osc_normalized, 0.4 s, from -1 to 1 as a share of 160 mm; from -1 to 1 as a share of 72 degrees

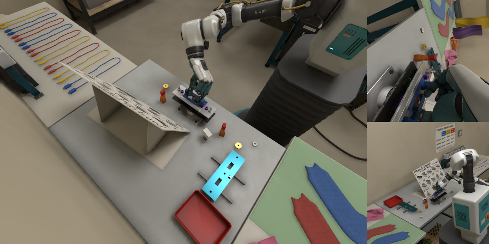R 500 -334 109, 55 -1 -84, 1 100 0, 12, tips 15 27 125, 16 65 125, 6 44 74, -10 40 66, -21 39 60. Base. Camera 857 -106 630, -39 -31 -87, -65 76 2

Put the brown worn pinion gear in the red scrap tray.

[0.004, 0.002, -0.064, 0.000, 0.000, 0.000, 0.73, 0.000, 0.000, 0.000, 0.000, 0.000, 0.000, 0.000, 0.000, 0.000, 0.000, 0.000, 0.000, 0.000, 0.000, 0.000, 0.000, 0.000, 0.000]
